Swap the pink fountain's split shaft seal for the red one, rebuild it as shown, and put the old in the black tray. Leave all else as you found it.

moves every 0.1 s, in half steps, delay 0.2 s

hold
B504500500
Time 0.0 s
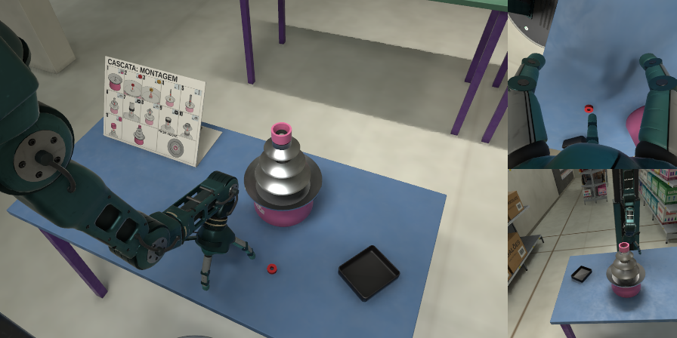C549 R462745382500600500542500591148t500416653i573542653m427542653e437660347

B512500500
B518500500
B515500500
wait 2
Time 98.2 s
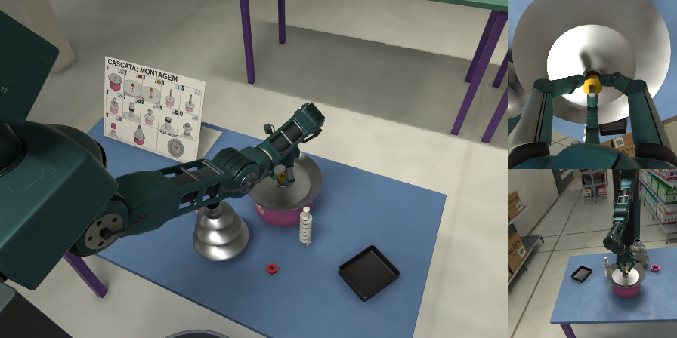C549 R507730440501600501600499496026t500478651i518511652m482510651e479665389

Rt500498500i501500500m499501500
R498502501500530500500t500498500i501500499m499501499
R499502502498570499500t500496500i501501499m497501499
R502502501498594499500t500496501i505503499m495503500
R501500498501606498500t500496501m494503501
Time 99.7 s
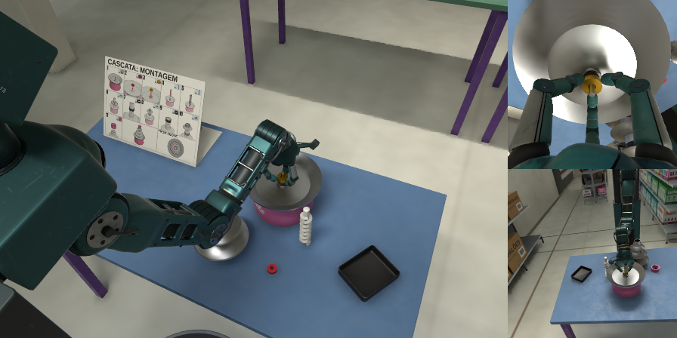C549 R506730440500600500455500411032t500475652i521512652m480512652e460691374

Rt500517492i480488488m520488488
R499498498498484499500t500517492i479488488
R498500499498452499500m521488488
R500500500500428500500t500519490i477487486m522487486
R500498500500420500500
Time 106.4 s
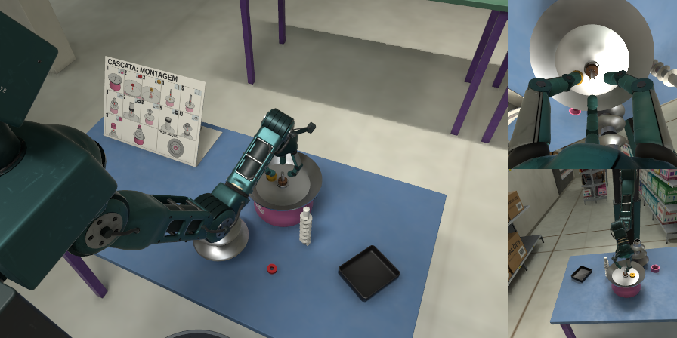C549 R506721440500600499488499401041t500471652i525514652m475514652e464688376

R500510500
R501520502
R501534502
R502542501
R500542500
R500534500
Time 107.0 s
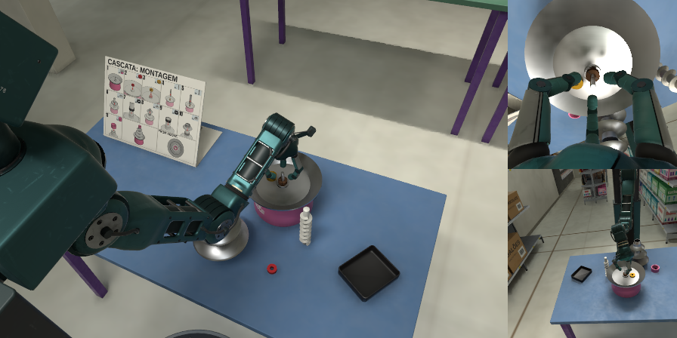C549 R506725440500600499488499401041t500471652i525514652m475514652e463688376

R500524500
R500516500
R500510500
hold
R499502498
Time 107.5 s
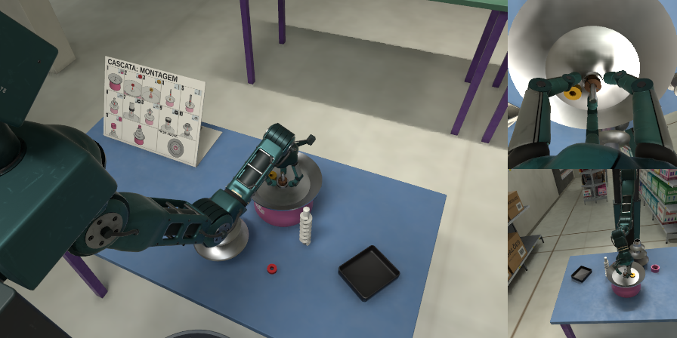C549 R506734440500600499489499401041t500471652i525514652m475514652e462690374

Rt500503500i498499500m502499500
Rt500508500i493496500m507496500
Rt500512500i490494500m510494500
Rt500510500i491495500m510494500
Rt500503498i495497498m504498498
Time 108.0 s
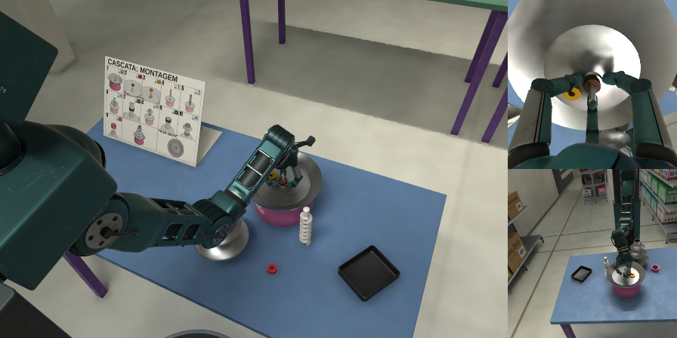C549 R506734440500600499489499401037t500474652i523513652m476514652e462690374

R500500500t500506497i492495496m507496496
R500500500t500507496i491495495m508495495
R499490502t500510497i488493495m511494495
R498480501t500510497i487493494m512493495
R498470499t500511496i486492493m513492494
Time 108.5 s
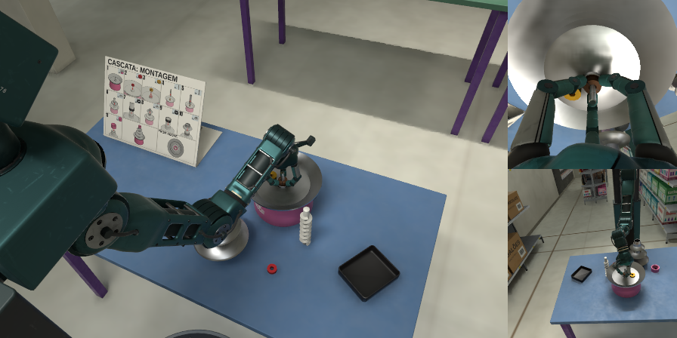C549 R506734440500600499488499401023t500481652i517510652m482510652e462690374

R500466500t500511495i485491492m514492493
R500462500t500512495i484491492m515492493
R501462498t500513494i483490491m516491492
R501468498
R501478498t500513494i482490490m517490491
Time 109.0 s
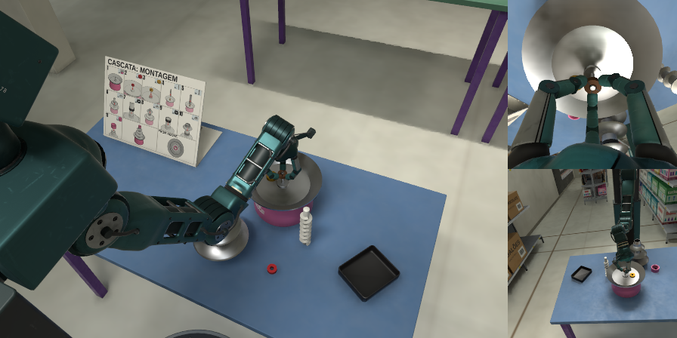C549 R506725440501600499489499401022t500482652i517510652m483510652e463689375

R500488500
R500496500
hold
hold
R501488496
R502476488500498500500
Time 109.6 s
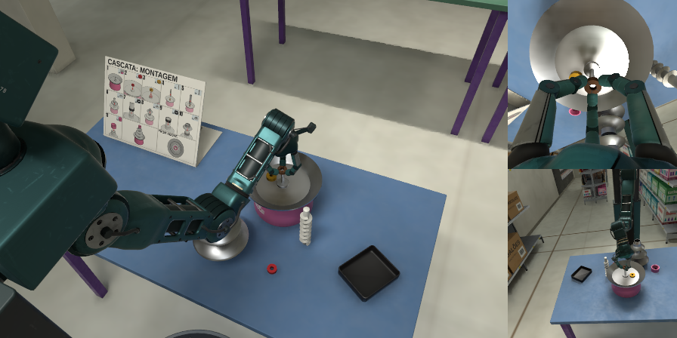C549 R506721440500600499489499401022t500482652i517510652m483510652e464688376

R501468469500496500500
R499466448
R497476422
R496490403499500502500
R493506393499502502500
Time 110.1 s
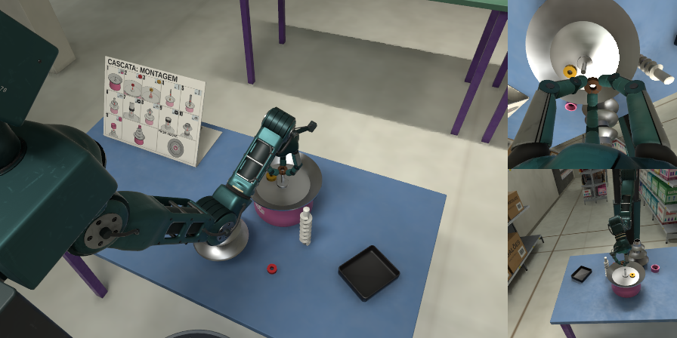C549 R506715433501600499490499400022t500482652i517510652m483510652e465689374

R490520395
R491536399498504501500
R494548404498506501500
R498558410498506501500
R503564415500504500500
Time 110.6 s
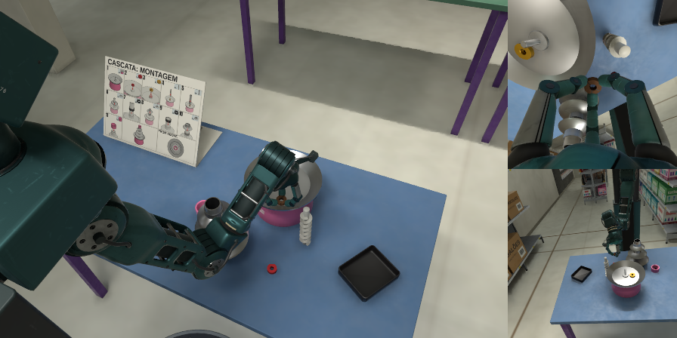C549 R504718406500600500488500401022t500482652i517510652m483510652e459698357

R508568419500504500500
R512574420
R516576427
R518576432
R516576442
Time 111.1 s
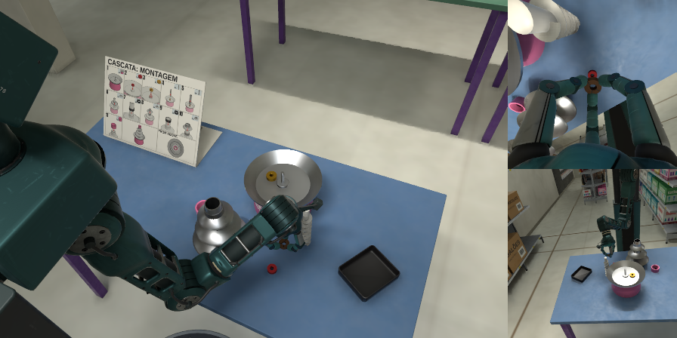C549 R505735383500600500485500401022t500482652i517510652m483510652e447704343

R513574452498498499500
R507558469
R503540484500498500500
R502530494501498498500
R501524498
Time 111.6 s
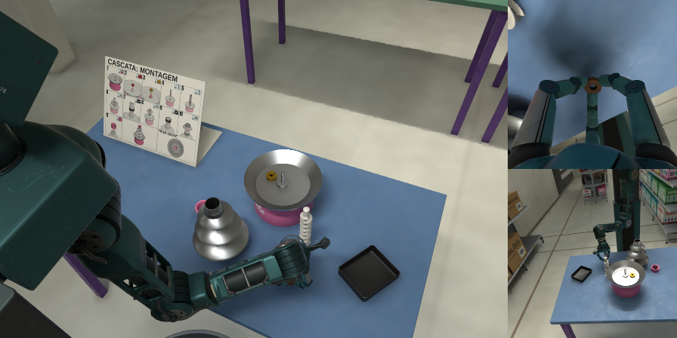C549 R509754369499600499485499401022t500482652i517510652m483510652e443705339

R500520500
R500516500
R499510502
Ri482491491m517491491
Ri482491491m517492491
